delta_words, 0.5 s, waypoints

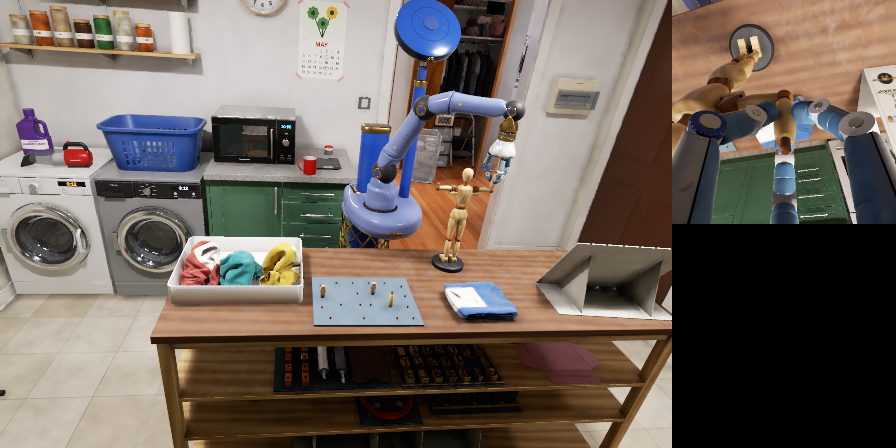R 625 475 1431, -3 100 1, 78 3 -62, 14, tips 0 -14 146, 13 8 146, -13 8 146. Base. Camera 860, 3 44 90, 100 -7 0

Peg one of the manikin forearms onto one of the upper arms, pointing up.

R left 1 down 5 close 14t500500500i500500500m500500500 B500500500
